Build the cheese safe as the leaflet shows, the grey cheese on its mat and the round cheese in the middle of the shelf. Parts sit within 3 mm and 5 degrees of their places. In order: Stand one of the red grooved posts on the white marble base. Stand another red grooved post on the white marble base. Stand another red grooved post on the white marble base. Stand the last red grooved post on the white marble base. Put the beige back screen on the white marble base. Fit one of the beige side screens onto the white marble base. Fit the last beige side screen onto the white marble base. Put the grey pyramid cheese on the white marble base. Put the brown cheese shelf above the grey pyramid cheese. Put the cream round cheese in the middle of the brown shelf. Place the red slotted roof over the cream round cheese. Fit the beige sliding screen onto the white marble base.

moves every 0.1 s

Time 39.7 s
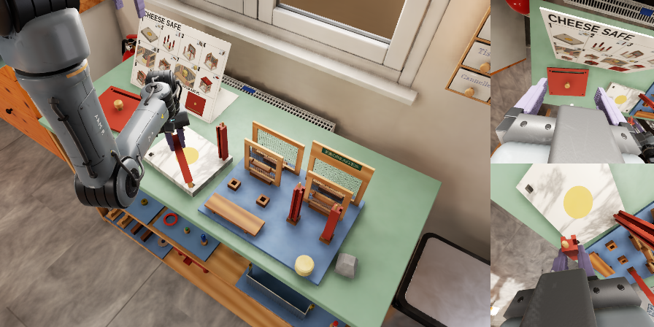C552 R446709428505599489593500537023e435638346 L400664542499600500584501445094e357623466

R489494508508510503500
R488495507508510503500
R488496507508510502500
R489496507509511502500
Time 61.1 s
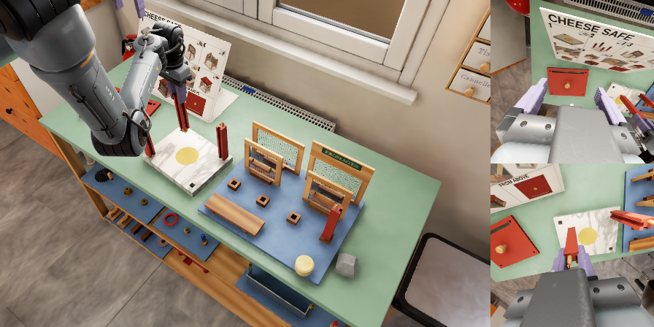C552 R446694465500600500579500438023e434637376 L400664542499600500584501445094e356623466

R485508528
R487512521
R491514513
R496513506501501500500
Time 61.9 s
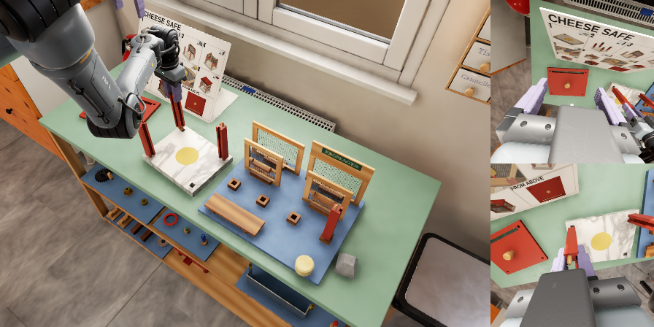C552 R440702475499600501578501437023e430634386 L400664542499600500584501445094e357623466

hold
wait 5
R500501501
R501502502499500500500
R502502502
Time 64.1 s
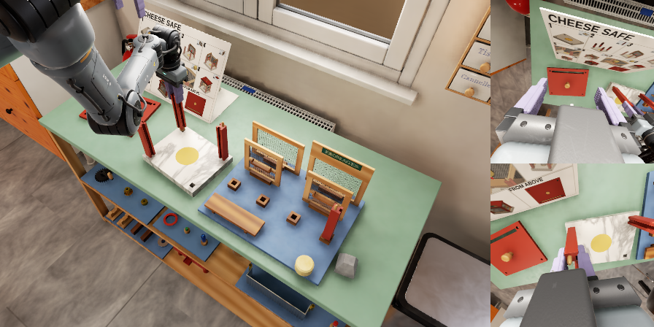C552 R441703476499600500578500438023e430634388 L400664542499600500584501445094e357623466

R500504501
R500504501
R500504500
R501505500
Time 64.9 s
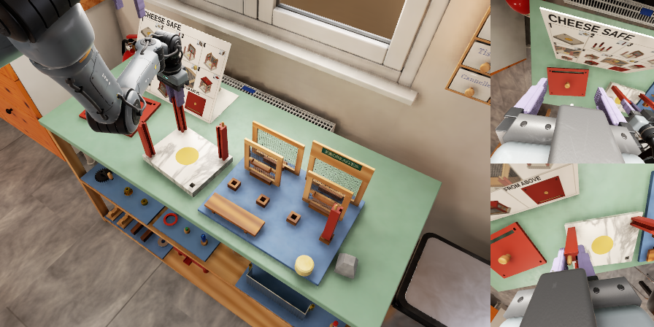C552 R441707476499600499578500438023e430634388 L400664542499600500584501445094e357623466

R500502499
hold
hold
hold
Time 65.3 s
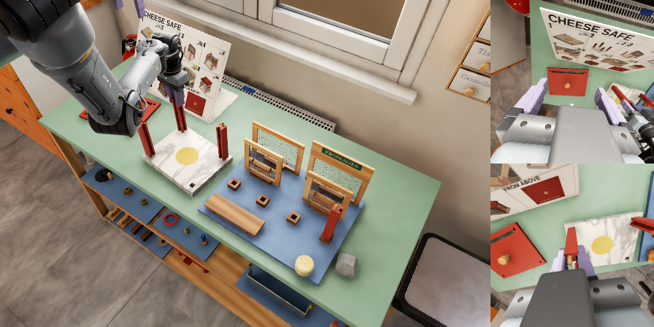C552 R441707476499600500578500438023e430634388 L400664542499600500584501445094e357623466

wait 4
R500501500500500500527
hold
hold
hold
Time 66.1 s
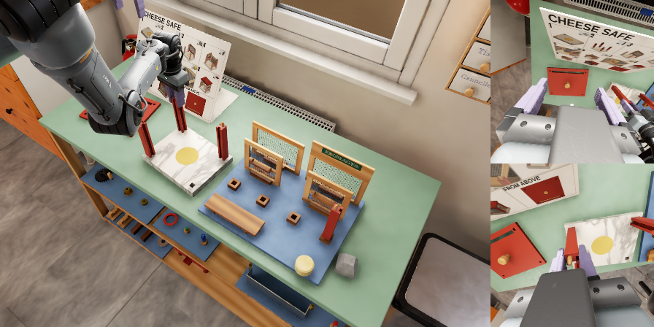C552 R441708476499600500578500438034e430634388 L400664542499600500584501445094e357623466

hold
hold
hold
hold
R499494501
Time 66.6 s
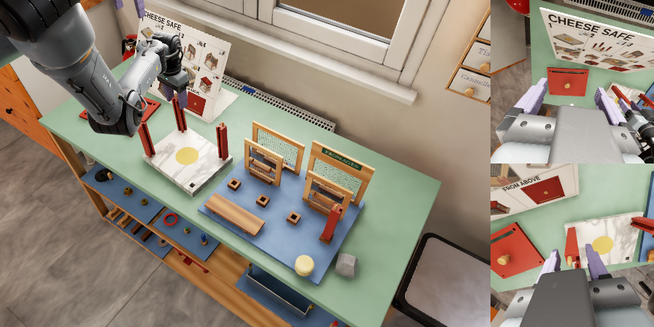C552 R441708476499600500578500438050e430634388 L400664542499600500584501445094e357623466

R499487501
R499478500
R500471498
R504465494500502500500
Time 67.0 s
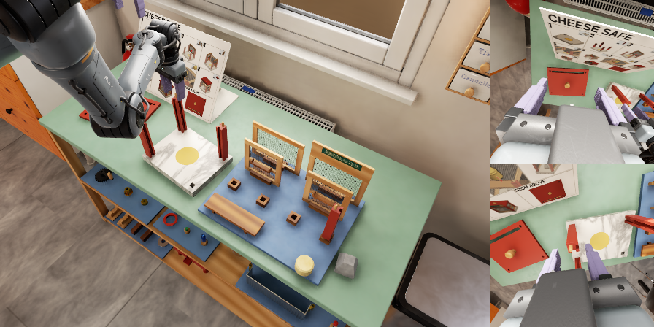C552 R441697475499600500578500438050e432634386 L400664542499600500584501445094e357623466

R511464489500504500500
R521474481500507500500
R530487475499511500500
R534497471499512500500
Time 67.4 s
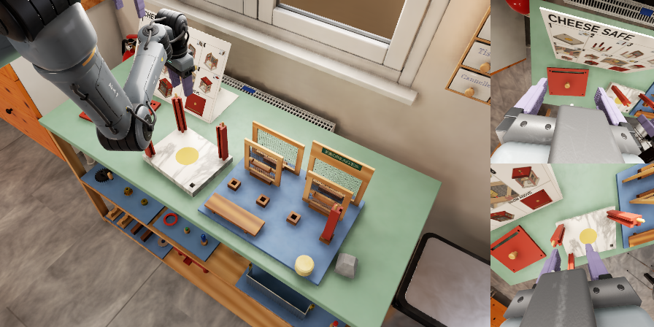C552 R451687467500600500570500428050e437636379 L400664542499600500584501445094e357623466

R534501471500512500500
R533502470500513500500
R533500469499513500500
R534500469499512500500
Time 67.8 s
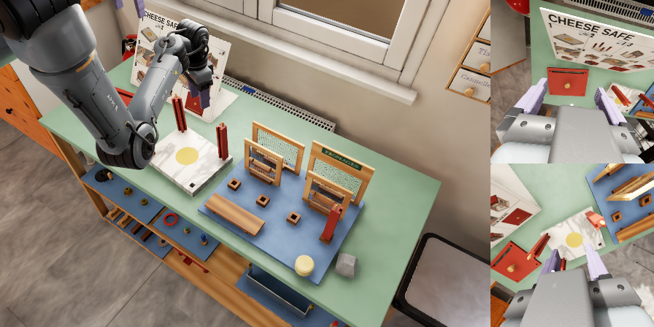C552 R464687455499600500556500417050e439638369 L400664542499600500584501445094e357623466

R533501470500512500500
R533501470500512500500
R534500471500512500500
R534499471500512499500
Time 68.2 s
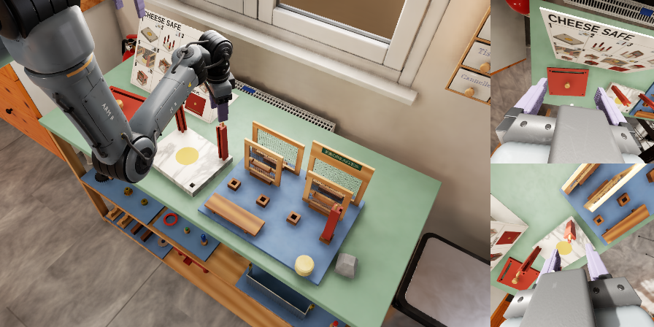C552 R481687440499600501538501408050e439639362 L400664542499600500584501445094e357623466

R532499470499513499500
R533498469499513500500
R535498469500512500500
R534499468500512500500
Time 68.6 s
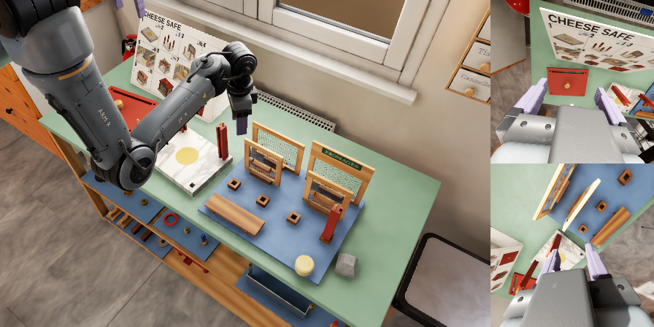C552 R496686427499600501520501402050e439639359 L400664542499600500584501445094e357623466

R533499467499512500500
R533499468499512499500
R532500470500512499500
R532502469500513500500
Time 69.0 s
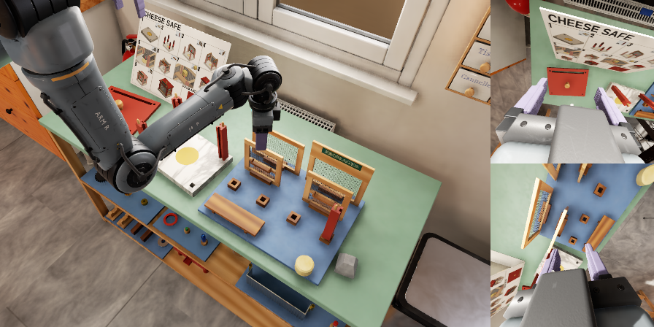C552 R510686413499600501501501400050e441639357 L400664542499600500584501445094e357623466

R533502468500513500500
R533501467499512499500
R533500468499512499500
R534499469500512500500
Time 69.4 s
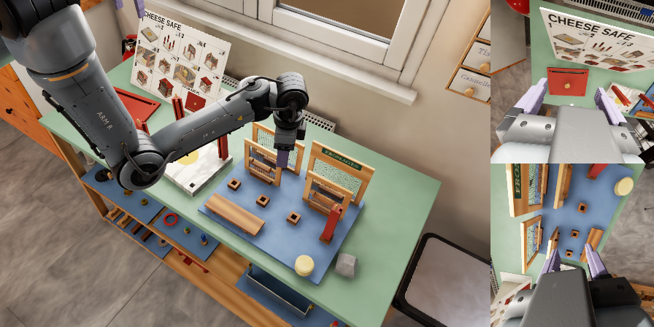C552 R525687399500600500482500402050e445638359 L400664542499600500584501445094e357623466

R535499470500512500500
R536499470499512500500
R536499469499513500500
R535499469500513499500
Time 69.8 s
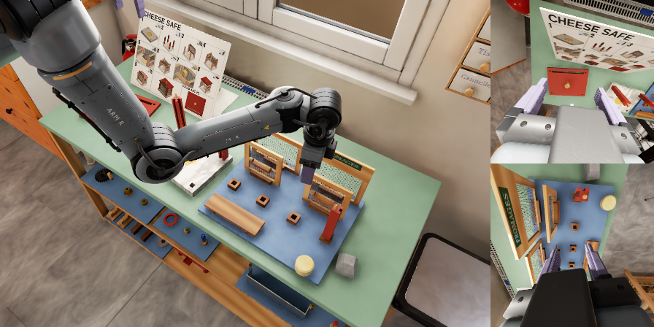C552 R539686387499600500466500406050e455636361 L400664542499600500584501445094e357623466

R533500470500512499500
R532502471500512500500
R531506472500512500497
R523520478499509499500
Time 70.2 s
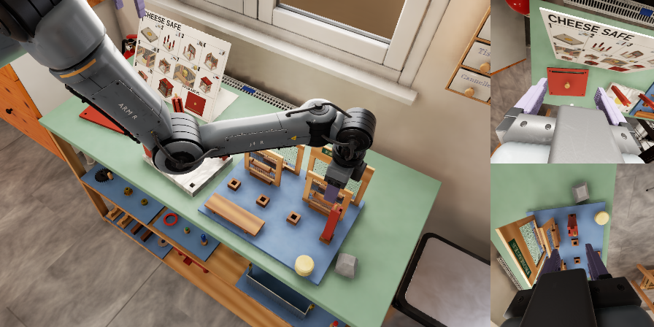C552 R555689373499600501448500415050e466631363 L400664542499600500584501445094e357623466

R513533485499505499500
R504536493
R501531498500501499497
R500525500
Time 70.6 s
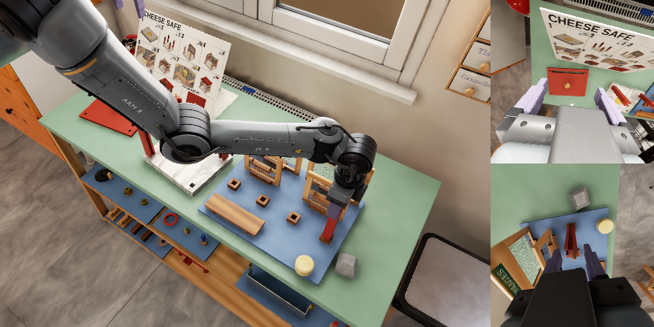C552 R557702370499600500445500417044e470629368 L400664542499600500584501445094e356623466

R501518500
R501509500
hold
hold
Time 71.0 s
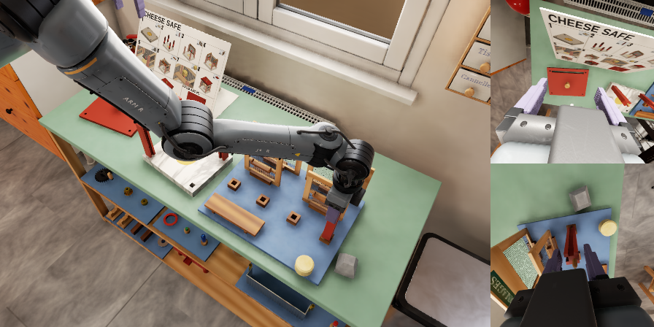C552 R557707370500600500445500417044e471628369 L400664542499600500584501445094e357623466

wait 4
R501500500500500500492
R502500499
R502500499500499500500
hold
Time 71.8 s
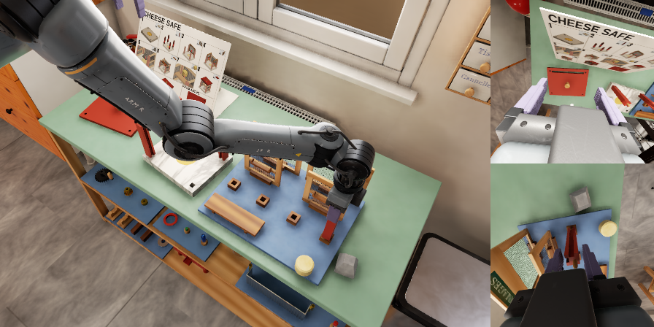C552 R558707370500600500445500416036e472628369 L400664542499600500584501445094e357623466

hold
R500500500500500500464
hold
hold
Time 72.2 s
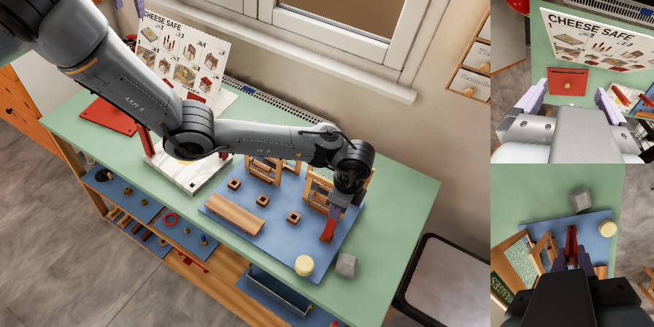C552 R558707370500600500445500416023e472628369 L400664542499600500584501445094e357623466

hold
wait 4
R500496501
R500491502
R501487501
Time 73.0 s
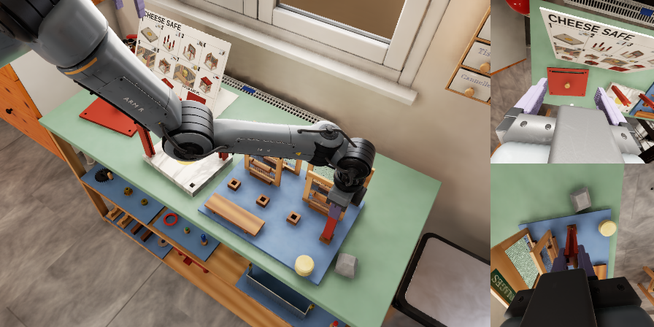C552 R558705370500600500445500416023e471628368 L400664542499600500584501445094e357623466

R500486500
R500488500
R499490500
R498490501
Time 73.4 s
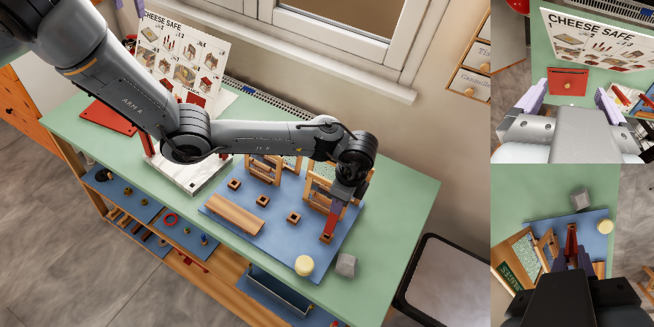C552 R558700370500600500445500416023e470629367 L400664542499600500584501445094e357623466

R496490502
R492488505500498500500
R488486508500496500500
R480488510500493501500
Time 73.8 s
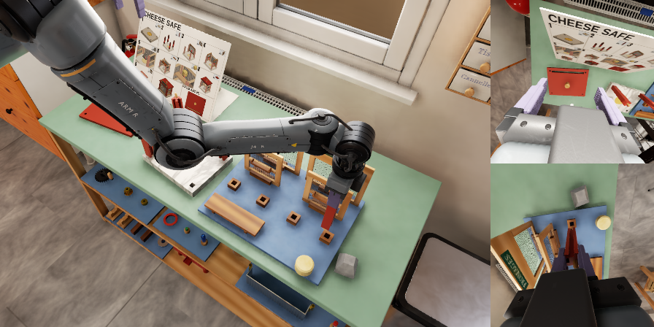C552 R555695372500600500447500415023e466631365 L400664542499600500584501445094e357623466

R473491511500490501500
R470495512500488500500
R469498513500487500500
R469501514500487501500
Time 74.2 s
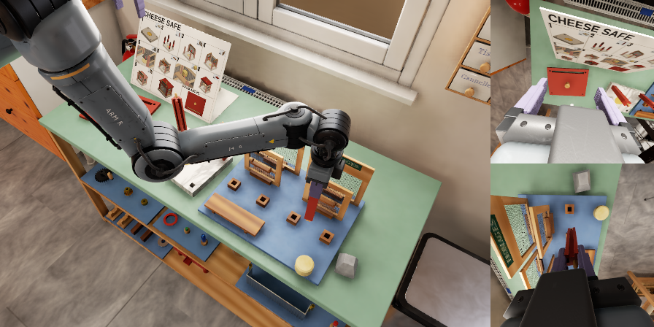C552 R542691377500600500463500407023e454636361 L400664542499600500584501445094e357623466

R470502513500487501500
R470501513500487500500
R469501514500486500500
R469501514500487500500
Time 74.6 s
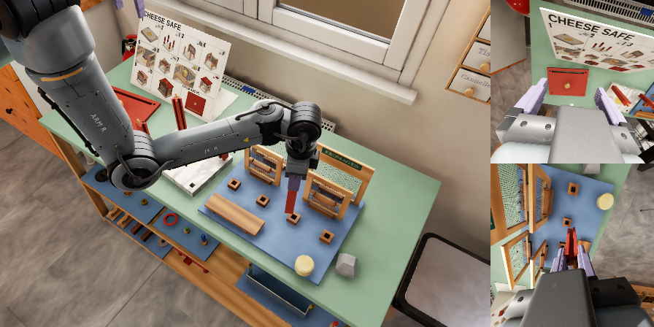C552 R528692383500600500483500401023e443638358 L400664542499600500584501445094e357623466

R469500514500487500500
R469500513500487501500
R471500512500487501500
R472500513500487500500
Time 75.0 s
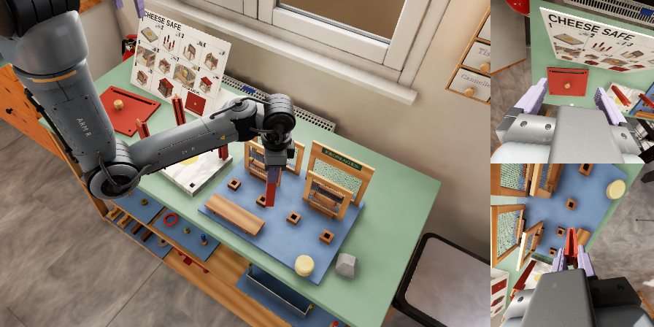C552 R514692389500600499503499400023e433639353 L400664542499600500584501445094e357623466

R471501514501487500500
R470502514501487500500
R469502514500487500500
R468502513500487500500
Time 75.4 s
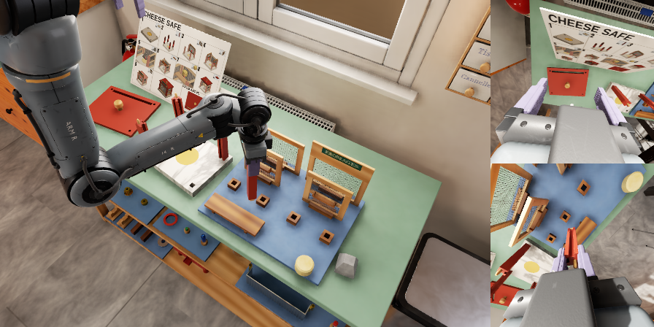C552 R503692394500600500521500402023e424638349 L400664542499600500584501445094e357623466

R469501512500487500500
R469500512500487501500
R469500513500487501500
R469500515500487500500
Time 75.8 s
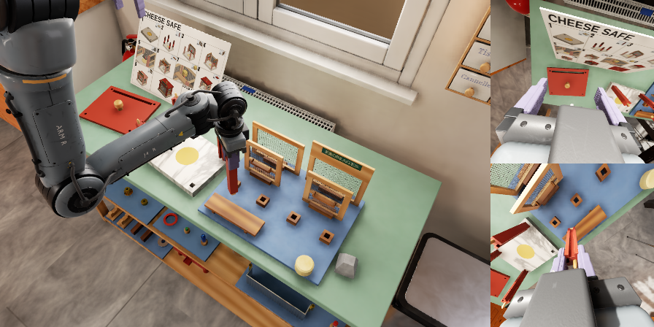C552 R487693401500600500542500409023e419637342 L400664542499600500584501445094e357623466

R469500516500486500500
R469500515500486501500
R469500514501487501500
R469500514501487500500
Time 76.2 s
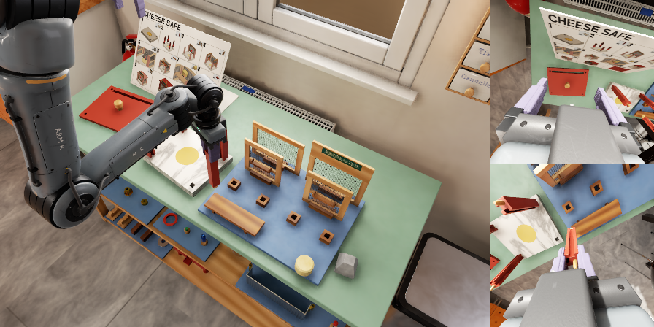C552 R473693407500600500560500420023e418635336 L400664542499600500584501445094e357623466

R469501514500487500500
R470505513500488500500
R472510513500489500500
R478515510500492501500
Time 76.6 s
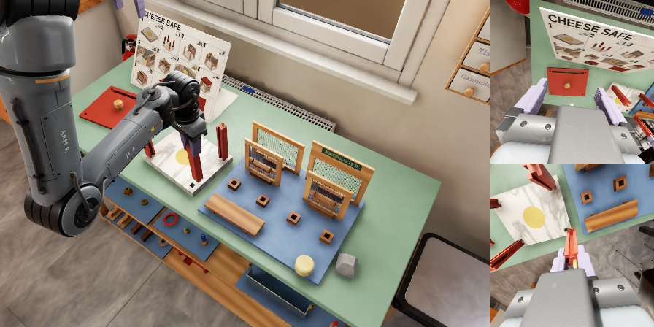C552 R461695412500600500572499431023e422634331 L400664542499600500584501445094e357623466

R486517507500496501500
R492514504501498500500
R497511502
R499506500
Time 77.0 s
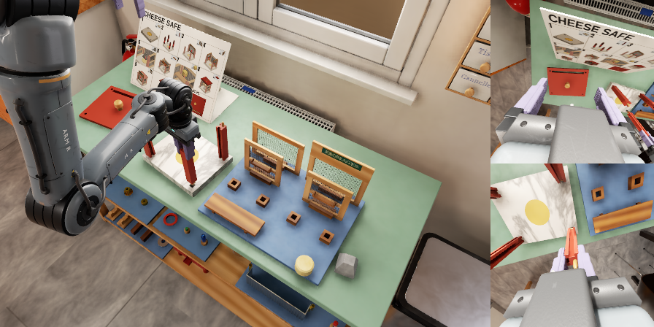C552 R456702415500600500577500436023e421634332 L400664542499600500584501445094e357623466

hold
hold
R501500500
hold
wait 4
